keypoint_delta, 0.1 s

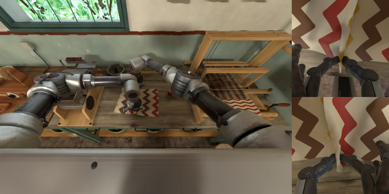R -68 630 519, -2 100 1, -100 -2 1, 0, tips 0 -14 143, 23 78 145, 0 4 143, -23 78 145. L -73 622 307, -1 100 0, 100 1 0, 0, tips 0 10 145, 23 -83 143, 0 -7 147, -23 -83 143. Base. Head 0 56. Camera 1557, 0 83 56, 100 0 0

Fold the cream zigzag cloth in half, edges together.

R500491501496500498504500498t500519491i500500500m500475484r500500500 L500488501500500500500500500t500475486i500505502m500535477r500505502 B500500500
